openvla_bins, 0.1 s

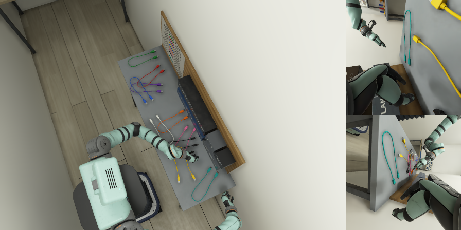R 340 480 1561, 52 -20 83, -67 -70 25, 16, tips 12 19 105, 13 59 105, 6 36 63. L 142 253 1667, 48 -22 85, -71 -66 23, 16, tips 13 -19 105, 13 -59 105, 5 -37 63. Base. Camera 2576, 2 -35 -94

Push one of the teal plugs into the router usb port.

128 128 128 128 128 128 51 128 128 128 128 128 128 128 128 128 140 143 127 128 126 124 51 128 128 128 128 128 128 128 128 128 128 128 128
